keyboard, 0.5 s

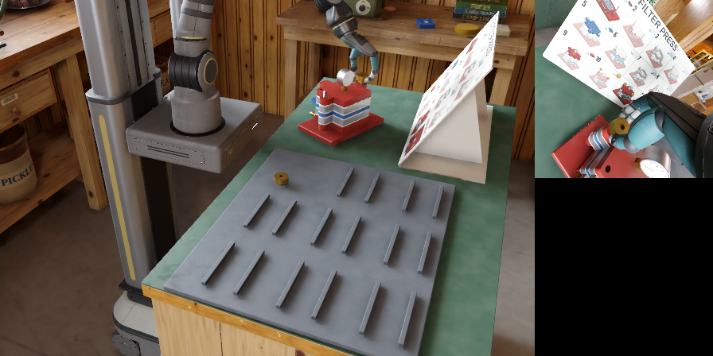R 244 532 1291, 0 100 1, 78 0 -62, 24, tips 13 21 104, 18 57 105, 3 57 105. Base. Camera 657, 0 55 84, 100 1 0

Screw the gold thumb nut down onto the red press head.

> d1 r1 s2 e31 x15 thumb 2 1 -1
